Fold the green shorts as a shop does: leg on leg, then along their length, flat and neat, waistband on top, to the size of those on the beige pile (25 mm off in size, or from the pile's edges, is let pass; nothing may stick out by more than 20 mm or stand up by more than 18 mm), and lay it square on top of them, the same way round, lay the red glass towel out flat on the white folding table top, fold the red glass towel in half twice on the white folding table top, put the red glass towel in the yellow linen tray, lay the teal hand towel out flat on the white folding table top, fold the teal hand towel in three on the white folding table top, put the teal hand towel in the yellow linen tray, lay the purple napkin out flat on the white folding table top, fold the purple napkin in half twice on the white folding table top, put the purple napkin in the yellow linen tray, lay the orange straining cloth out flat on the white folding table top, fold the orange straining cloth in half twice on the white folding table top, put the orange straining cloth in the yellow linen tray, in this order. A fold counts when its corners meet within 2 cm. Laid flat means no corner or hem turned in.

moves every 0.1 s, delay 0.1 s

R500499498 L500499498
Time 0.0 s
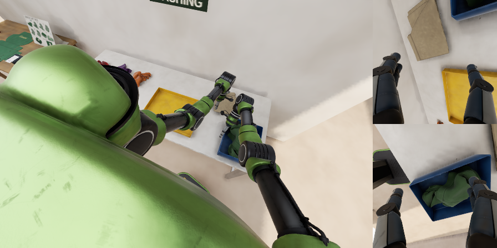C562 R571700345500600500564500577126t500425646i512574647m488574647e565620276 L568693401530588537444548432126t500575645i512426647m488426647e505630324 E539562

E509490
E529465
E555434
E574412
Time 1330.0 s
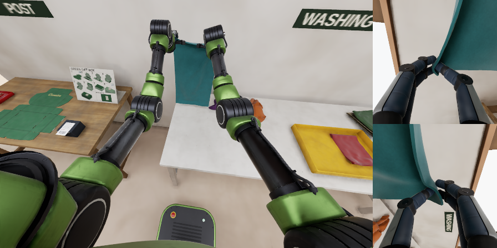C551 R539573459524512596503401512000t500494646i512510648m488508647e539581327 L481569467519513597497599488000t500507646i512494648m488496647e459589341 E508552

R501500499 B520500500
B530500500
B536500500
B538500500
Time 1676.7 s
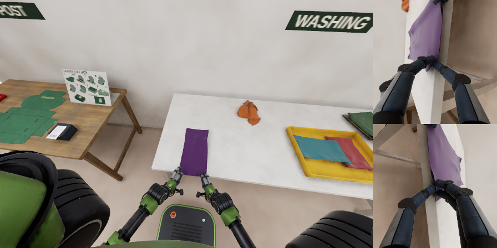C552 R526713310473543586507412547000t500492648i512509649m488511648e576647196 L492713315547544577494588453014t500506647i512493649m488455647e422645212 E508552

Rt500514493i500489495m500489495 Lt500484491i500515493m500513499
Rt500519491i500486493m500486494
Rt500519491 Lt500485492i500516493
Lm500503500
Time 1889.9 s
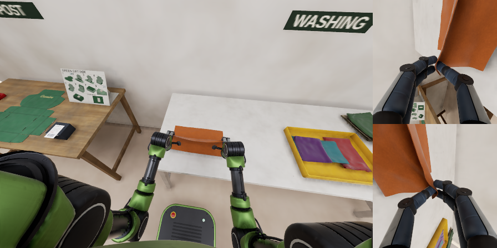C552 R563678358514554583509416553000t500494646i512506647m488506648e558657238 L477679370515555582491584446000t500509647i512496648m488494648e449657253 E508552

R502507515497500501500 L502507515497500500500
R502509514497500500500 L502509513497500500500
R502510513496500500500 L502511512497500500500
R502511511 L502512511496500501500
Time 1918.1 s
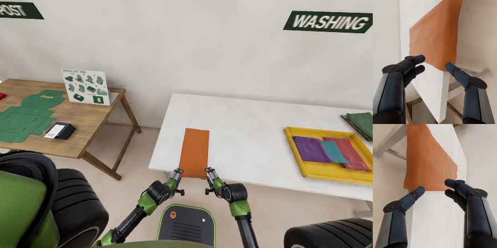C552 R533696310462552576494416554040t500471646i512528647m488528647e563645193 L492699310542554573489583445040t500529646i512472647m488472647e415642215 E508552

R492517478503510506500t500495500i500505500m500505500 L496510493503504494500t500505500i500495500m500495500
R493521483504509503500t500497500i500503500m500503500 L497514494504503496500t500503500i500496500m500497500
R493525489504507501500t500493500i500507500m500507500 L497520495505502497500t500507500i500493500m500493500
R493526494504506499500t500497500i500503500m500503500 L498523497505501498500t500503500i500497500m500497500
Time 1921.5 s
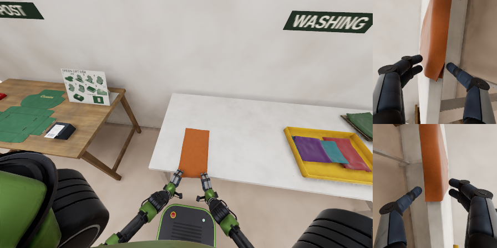C552 R528716311475520595503402521052t500466646i512535647m488535647e582645198 L492715316550523584497597475045t500531645i512469646m488469646e418643215 E508552

R500498501i500495500m500495500 L500499501t500499500i500501500m500501500
Rt500504499 Lt500494499i500505499m500505499
Rt500509498i500493499m500493499 Lt500498500i500502500m500502500
Rt500501500i500499500m500499500 Lt500494499i500505499m500505499
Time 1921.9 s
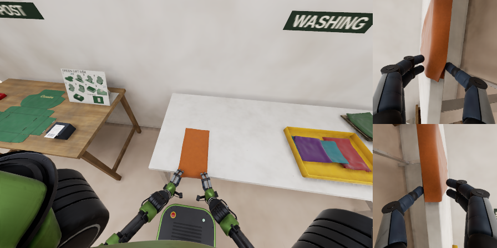C552 R528715312475519595503402521043t500470645i512530647m488530647e582645198 L492715317550523584497597476038t500527645i512472646m488472646e418643215 E508552

Rt500498501 Lt500502501i500500501m500500501
hold
Ri500501500
hold
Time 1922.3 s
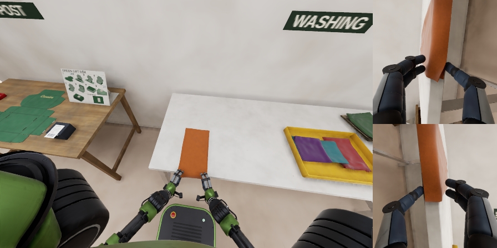C552 R528715312475519595503402521041t500470646i512529647m488529647e582645198 L492715317550523584497597476037t500527646i512473647m488473647e418643215 E508552

hold
R500500499t500502500i500499500m500499500 L500500501501500500500t500497499i500502499m500502499
R500500498t500505499i500497500m500497500 L501499501502500500500t500494499i500505499m500505499
R500498498t500504500 L501498501t500495500i500506500m500505500
R500496499499500500500t500509500i500491500m500491500 L500496500t500496500m500504500
R500495499498500500500t500502500i500499500m500499500 L499495500499499500500t500496500i500504500m500504500
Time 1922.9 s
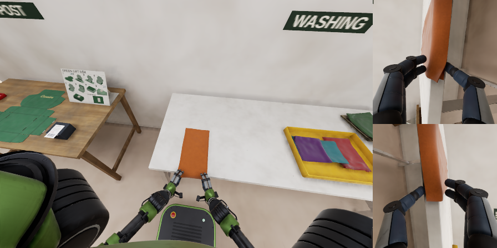C552 R528715311475519595503402521037t500473645i512527647m488527647e582645198 L492715317550521584497597477030t500524645i512476646m488476646e418643216 E508552

R500494499496500500500t500506498i500496499m500496499 L500494500497499501500t500495500i500505500m500505500
R500495499496500501500t500505500i500495500m500495500 L500495499496500501500i500505500
R500496499496500501500m500495500 L500496499t500496500i500505500m500504500
L500498499498500500500t500495500i500505500m500505500
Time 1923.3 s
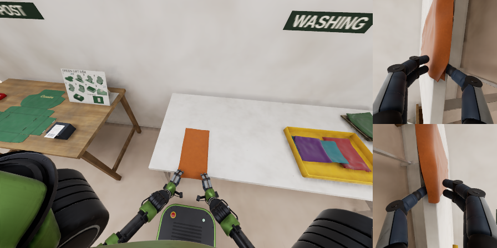C552 R528713311475523594503403524026t500479645i512522646m488522646e582644197 L492713317549524584496597475021t500520645i512482647m488481646e417643215 E508552

Rt500504500i500495500m500495500 Lt500498499i500502499m500502499
Ri500495500m500495500 Lt500494498i500505498m500505499
Rt500501500i500499500m500498500 Lt500499500i500502500m500501500
Rt500505498i500496499m500497499 Lt500495499i500504499m500504499
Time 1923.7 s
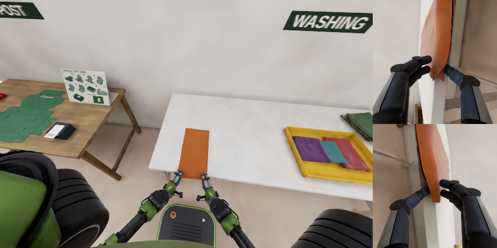C552 R528713311475525594504404526016t500484645i512516647m488517647e582644197 L492713316549525583496596473013t500516645i512486646m488485646e417643215 E508552

Rt500510496i500493497m500494497 Lt500492497i500507498m500506498
Rt500513495i500490497m500491497 Lt500499500i500501500m500501500
Lt500504502i500497502m500498502
Li500495502
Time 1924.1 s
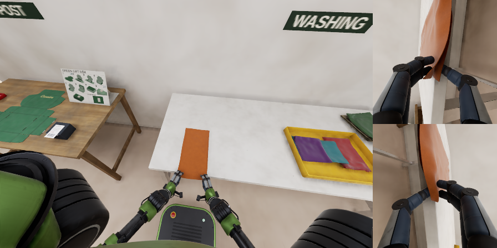C552 R528713311475525594504404526002t500492642i512510645m488511644e582644196 L492713316549525583496596473002t500509643i512491645m488490645e417643215 E508552

Rt500503499i500497499m500497499 Lm500498501
Rt500501500i500499500m500499500
Rt500500501i500501501m500500501
Rt500499501m500501501 Lt500499500
R500499500499500500500 L500499501499500500500
R500498501498500500500t500501500i500499500 L500499501498500500500t500497500i500502500m500502500
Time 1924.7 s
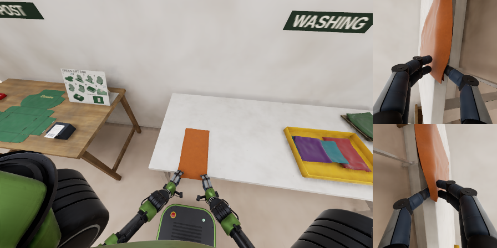C552 R528713311475525594504404526003t500491644i512511646m488511646e582644196 L492713316549525583496596473012t500515646i512486647m488486647e417643215 E508552

R500497502496500500500t500504499i500496499m500497499 L499498502496500500500t500497499i500503499m500502499
R500497503494500501500t500509496i500493497m500493497 L499497502494501501500t500493497i500506498m500506498
R500496503493500501500t500509496i500493497m500492497 L500496502493501501500t500489495i500508497m500508497
R500494502493500501500i500493497 L501495501493501501500t500488495i500509497m500509497
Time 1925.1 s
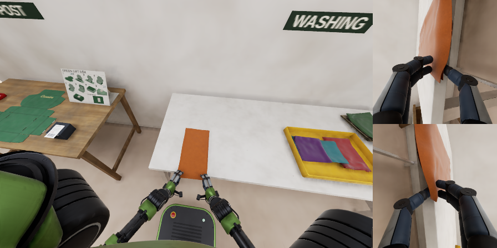C552 R529712311475528593504405530001t500492644i512510645m488511645e581644196 L492712317549529582495595469007t500513645i512489646m488489646e419643213 E508552

R499494502494500501500 L501495501494500501500
R499496501495500501500 L500496501t500493497i500505498m500505498
L500497500497500500500t500497499i500503499m500503499
Lt500498500i500501500m500501500
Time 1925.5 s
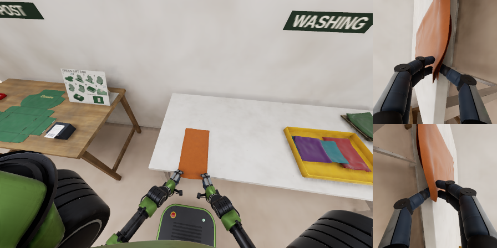C552 R528711312475535590506408538001t500492644i512509645m488510645e578644195 L492711317549536579494592462000t500509643i512492645m488492645e421643213 E508552

L500499500
Rt500506498i500496499m500496499 L500500500500500500500
Rt500502500i500499500m500499500 Li500502499m500502499
Li500503499
Ri500498499m500498499
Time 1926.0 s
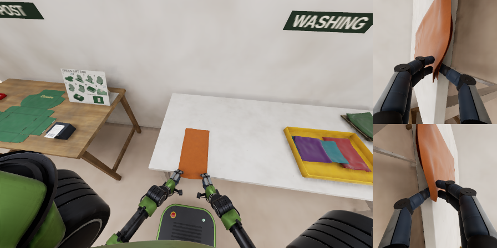C552 R528710311475536590506408539002t500492644i512510646m488511646e578644195 L492710317549537579494592461001t500509644i512491646m488491645e421643212 E508552

Rt500503499i500497499m500497499
Rt500504499
hold
Rt500504498m500496499
R500499501t500505498i500495499m500495499
hold
Ri500495498
R500500501t500508497i500494498m500494498
Rt500509496i500493497m500493497
Rt500510496i500492497m500492497
Rt500511495m500491496
hold
hold
Rm500492497
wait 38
R500497501 L500497501
R500493501499500500500 L499493501499500500500
R501488502497500500500 L499488502498500500500
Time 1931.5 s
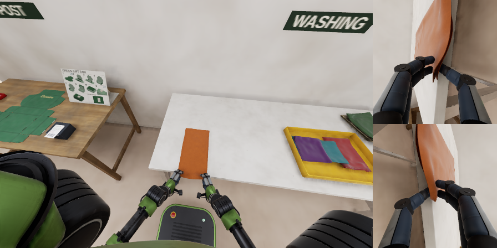C552 R528710311475536590506408539001t500492644i512509646m488510646e578644195 L492710317549537579494592461001t500509644i512491646m488491645e422643212 E508552

R501486502496500500500t500507497i500495498m500495498 L500485503497500501500
R501483504496500500500t500504499i500497499m500497499 L500483504497500501500
R501483505 L501482506497500501500
R501483508498500500500 L501483508
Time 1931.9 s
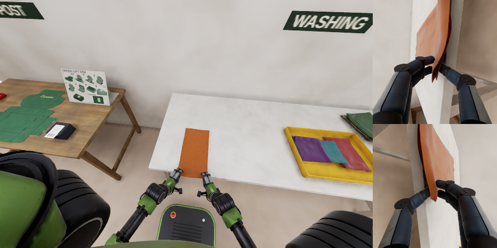C552 R529706312475540588506410542001t500492644i512509646m488510646e577644194 L492706318549539578494591458001t500509644i512491646m488491645e423643211 E508552

R502484510 L502484510498500500500
R502485512499500500500 L502486512
R502487513499500501500 L502487513
R502488514 L502487514499500500500
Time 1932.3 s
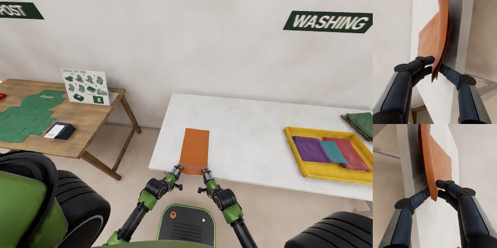C552 R529700315475541587506410544001t500492645i512509646m488510646e574645195 L492700321549542577493589456001t500509644i512491646m488491645e425644212 E508552

R502488514499500500500 L502488513
R502488514498501500500 L502488514498500500500
R502488514 L502488514
R502487514 L502487514
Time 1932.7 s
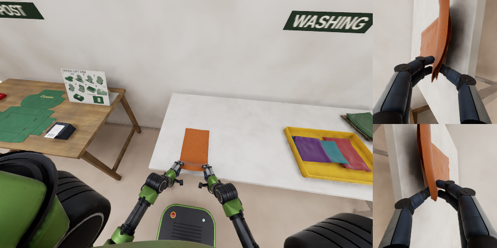C552 R530696320474543587506411545001t500492645i512509646m488510646e570647198 L493696325549543576493589455001t500509644i512491646m488491645e429646214 E508552

R502487514499500500500 L502487514499500500500
R502487513 L502488513
R502488513499500500500 L502487513499500501500
R502488514499500500500 L502487513499500501500
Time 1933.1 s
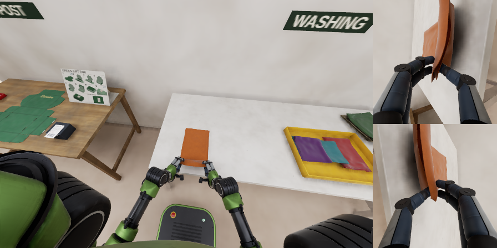C552 R531692325475544586507412547001t500492645i512509646m488510646e567649201 L494692330549544576493588453001t500509644i512491646m488491645e433648217 E508552

R502488514 L502487514
R502488514499500500500 L502488514499500500500
R502488514499500500500 L502488514
R502488514499500500500 L502489514499499500500
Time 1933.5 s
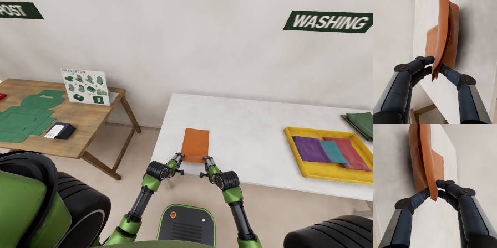C552 R531687330475545586507412548001t500492645i512509646m488510646e565651206 L494687335548545575493588452001t500509644i512491646m488491645e435651222 E508552

R502489514 L502489514499499500500
R502489515499500500500 L502489515499500500500
R502489515 L503489515
R502489515 L503490515
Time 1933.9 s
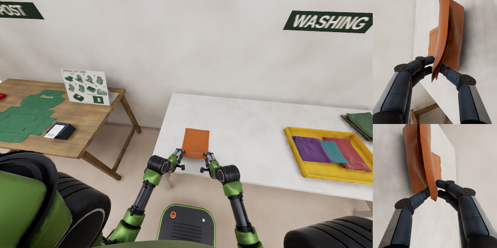C552 R532684335474546585507413549001t500492645i512509646m488510646e563653212 L495683340548546575493587451001t500509644i512491646m488491645e438653227 E508552

R502490514 L503490515
R503490515 L502490515
R503491516 L502490515
R503492517 L503492515
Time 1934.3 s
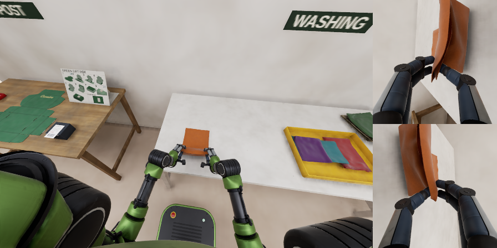C552 R533680340475546585507413549001t500492645i512509646m488510646e561655217 L496680346548546574493587451001t500509644i512491646m488491645e441654233 E508552

R503494517 L503494517
R503496517499500500500 L503496517499500500500
R503498517 L503498518
R503499517498500501500 L503499518498500500500
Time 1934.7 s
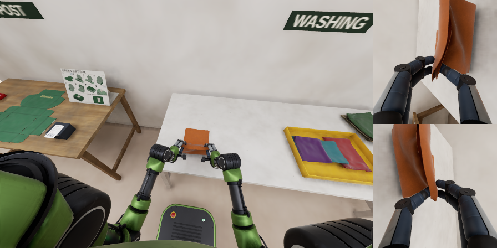C552 R534678346474546585507413549001t500492645i512509646m488510646e559656224 L497678351548546574493587451001t500509644i512491646m488491645e444656239 E508552

R503500517 L503501517
R503501517498500500500 L503501517498500501500
R502501516498500500500 L503501517498500501500
R502501517498500500500 L502501517
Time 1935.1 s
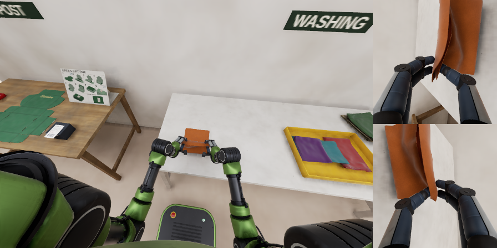C552 R535678352474548584507415551001t500492645i512509646m488510646e558657231 L498678358548548573493586449001t500509644i512491646m488491645e446657246 E508552

R503502517498500500500 L502501517498500500500
R503503517498500500500 L502503517497500500500
R503504516497500501500 L503504517497500500500
R503506515496500501500 L503506516497500501500
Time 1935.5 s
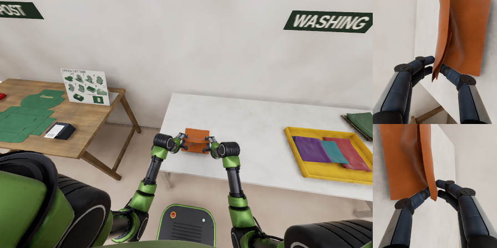C552 R536679359474550582507416554001t500492645i512509646m488510646e558657238 L499679364548550572492584446001t500509644i512491646m488491645e449657253 E508552

R503507515496500500500 L503507515496500501500
R502509514496500500500 L502509513496500501500
R502511513497500500500 L502510513496499500500
R502512512497500501500 L501512511497500500500
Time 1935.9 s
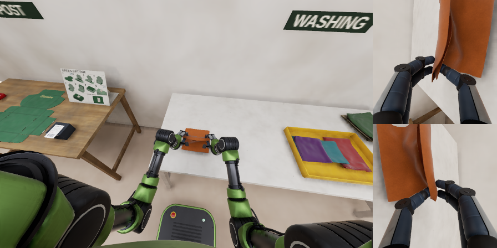C552 R537682364473554580508419557001t500492645i512509646m488510646e557657245 L500682370548554569491582443001t500509644i512491646m488491645e451657260 E508552

R502513511497500501500t500505498m500496499 L501512512497500501500
R502512511497500500500 L501513511497500501500
R502512511496500500500 L502513512497500501500
R502512512 L502513511497500500500t500497499
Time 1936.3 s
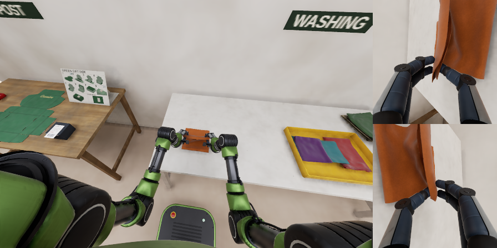C552 R538687369473557578508421560001t500492645i512509646m488510646e557656251 L501686374547557567491579439001t500509644i512491646m488491645e452656265 E508552

R502512512496500501500i500496499 L502512512497500500500
R502513512496500501500 L501512512496500501500
R502512512496501501500 L501512512496500501500
R502512512496501500500 L501511512495500501500
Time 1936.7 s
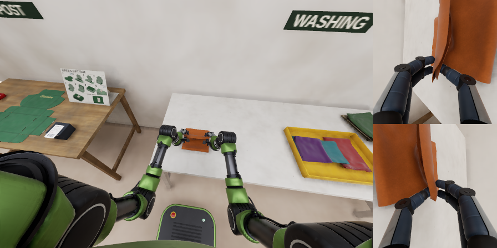C552 R538691373472560575509424564001t500492645i512509646m488510646e557655256 L501691378547560565491577436001t500509644i512491646m488491645e453655270 E508552

R502511512495500500500 L502511512495500501500
R502511512495500500500 L502511512495500501500
R502511512495500501500 L502511513495500501500
R502511513495500501500 L502511512495500501500
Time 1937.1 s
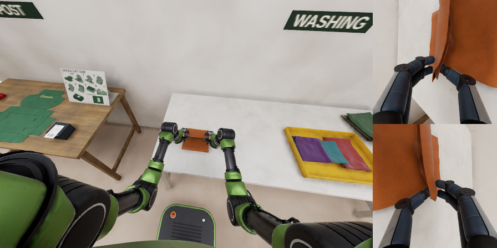C552 R539696377473564572510427568001t500492645i512509646m488510646e557653263 L502696383546564561490572432001t500509644i512491646m488491645e455653277 E508552

R502511512495500501500 L502511512495500500500
R501509511496500500500 L502509510496500500500
R501506508497500500500 L502507507497500500500
R500503504498500500500 L501503504
